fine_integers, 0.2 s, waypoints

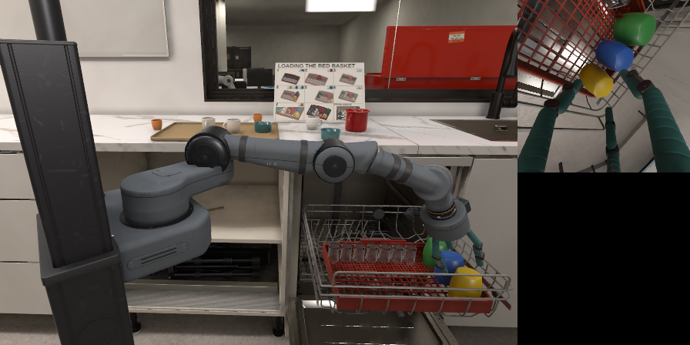R 757 -347 450, 52 -13 -85, 62 74 27, 85. Base. Camera -113 -624 958, 55 77 -33, 81 -58 0
75681,-34737,45008,9611,23987,1069,8518,0,0,0

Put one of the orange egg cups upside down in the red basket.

75622,-32263,49458,9641,24062,1039,8517,1,0,-4
